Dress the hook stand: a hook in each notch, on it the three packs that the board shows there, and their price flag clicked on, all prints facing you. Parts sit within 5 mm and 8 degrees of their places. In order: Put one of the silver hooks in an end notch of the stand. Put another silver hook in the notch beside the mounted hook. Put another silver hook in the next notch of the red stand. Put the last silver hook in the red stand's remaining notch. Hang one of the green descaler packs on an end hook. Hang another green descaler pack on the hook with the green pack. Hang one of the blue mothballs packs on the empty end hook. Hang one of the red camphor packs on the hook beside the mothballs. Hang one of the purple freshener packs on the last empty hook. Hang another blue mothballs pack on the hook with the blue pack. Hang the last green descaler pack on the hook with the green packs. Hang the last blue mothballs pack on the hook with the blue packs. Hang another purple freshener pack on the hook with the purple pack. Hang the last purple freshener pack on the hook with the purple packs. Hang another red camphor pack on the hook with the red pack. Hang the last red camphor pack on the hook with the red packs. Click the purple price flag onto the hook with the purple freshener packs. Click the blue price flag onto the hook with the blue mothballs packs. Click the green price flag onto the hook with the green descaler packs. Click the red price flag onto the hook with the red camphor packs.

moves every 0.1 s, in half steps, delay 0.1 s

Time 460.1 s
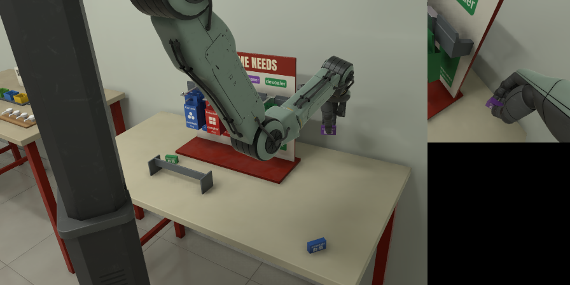C528 R582651544500600499531501595008t519543648i531570650m508571649r486552567e515607456

R490486490500502500500
R478474481500504500500
R464460472500506500500
R454450465500508500500
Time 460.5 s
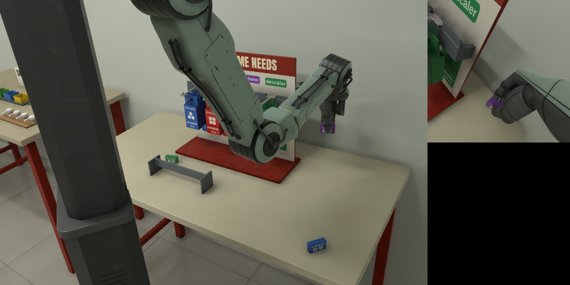C528 R579648542500600500533500594008t519543648i531570650m508571649r486552567e513609454

R453444460498508501500
R454444462498508501500
R452446466498508501500
R450446467498508501500
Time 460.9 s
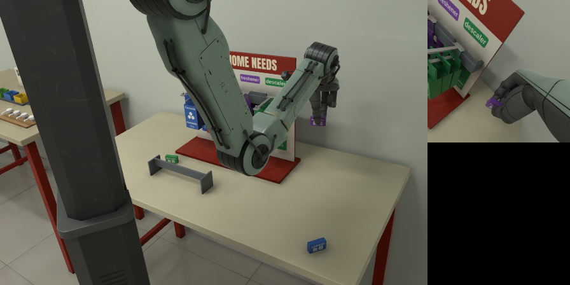C528 R569636534500600500539500592008t519543648i531570650m508571649r486552567e506613448

R449448465498510501500
R447450469500510503500
R445456476498510501500
R440462487498510501500
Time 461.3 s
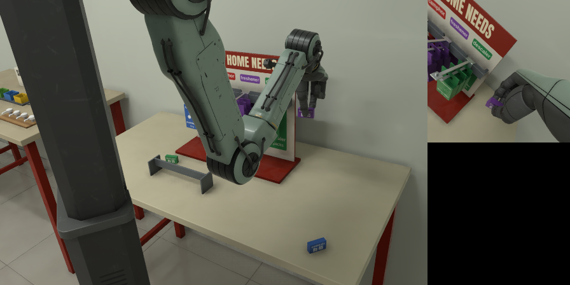C528 R558624526500600501546499589008t519543648i531570650m508571649r486552567e500615444

R434468499497512502500t504522492i497488495
R429468508497512502500
R426470518498512501500
R426472525500512500500
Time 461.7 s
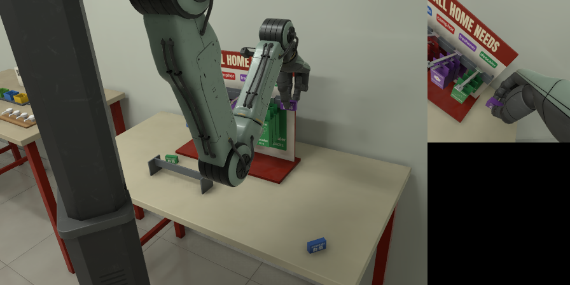C528 R543617525500600500554500584008t520543648i530570650m508571649r486552567e495616444

R428476534500510503500
R430484540500506503500
R434492545500504500500
R435500546
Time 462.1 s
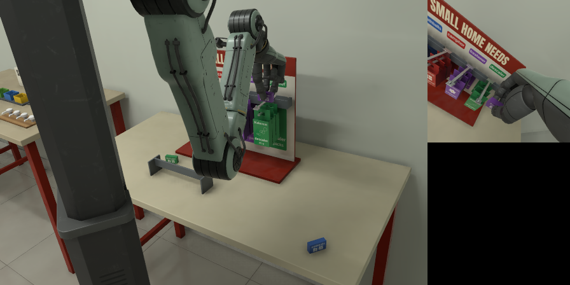C528 R527611533500600500560500580008t520543648i530570650m508571649r486552567e491615450

R435502546
R436504545
R439508548
R441508551
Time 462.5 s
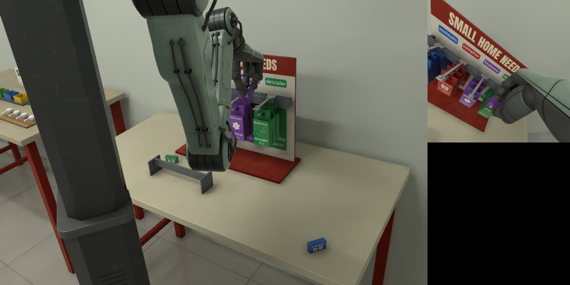C528 R513612543500600499561500579008t520543648i530570650m508571649r486552567e487614455

R452508543
R467506530
R484502515
R497500502501500502500
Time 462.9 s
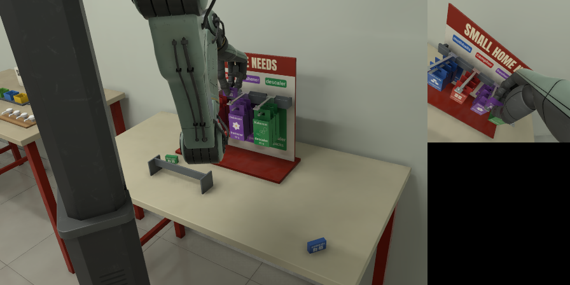C528 R502614553500600499561501579008t520543648i530570650m508571649r486552567e483612461

hold
hold
hold
hold
